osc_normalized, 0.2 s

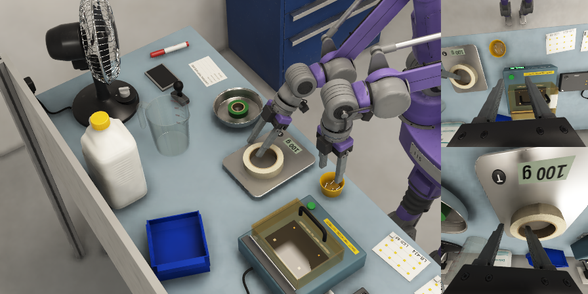R 482 -326 44, 55 -10 -83, 17 98 0, 46. L 456 -50 196, 0 0 -100, -1 100 0, 46. Camera 1130 616 1383, -32 -57 -76, -83 55 -6

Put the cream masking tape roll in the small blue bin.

[0.000, -0.001, -0.034, 0.000, 0.000, 0.000, -0.16, 0.000, 0.000, 0.000, 0.000, 0.000, 0.000, -0.15]
